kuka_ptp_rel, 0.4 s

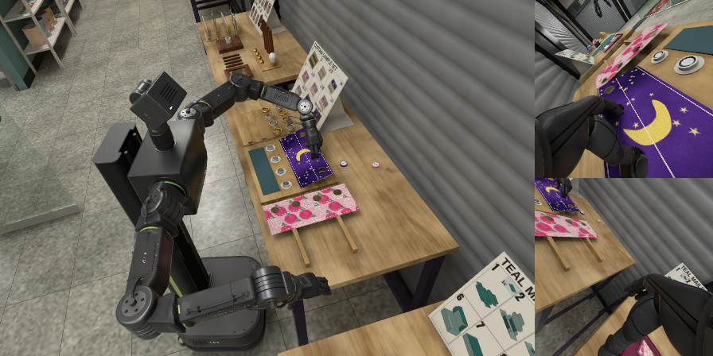R joints 114 88 -105 100 107 -65 -25, 470 -421 198, 0 0 -100, 82 57 0, 81, tips 13 -10 103, 18 89 104, 3 89 105, -11 90 102, -24 88 86. L joints 84 65 -105 80 132 -55 -77, 514 337 22, 0 -3 -100, -30 95 -3, 39, tips 13 -14 104, 20 -68 105, 5 -63 104, -8 -36 47, -18 -35 43. Torso joints 693. Base. Camera 499 -860 1065, -12 71 -70, 99 4 -13

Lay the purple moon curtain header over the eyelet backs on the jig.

R: PTP_REL {A1 0.02, A2 -0.01, A3 0.01, A4 0.05, A5 -0.04, A6 -0.01, A7 0.07}
L: PTP_REL {A1 -0.11, A2 -0.06, A3 0.04, A4 -0.12, A5 0.06, A6 0.01, A7 -0.11}
L: GRIP(52.9)
L: SET_thumb({thumb_x 0.1, thumb_y 7.9, thumb_z 0.0})
L: SET_index({index_x 0.0, index_y -5.3, index_z 0.0})
L: SET_middle({middle_x 0.0, middle_y -5.2, middle_z 1.0})
L: SET_ring({ring_x 0.1, ring_y 2.1, ring_z 6.5})
L: SET_little({little_x -0.4, little_y 1.4, little_z 4.4})
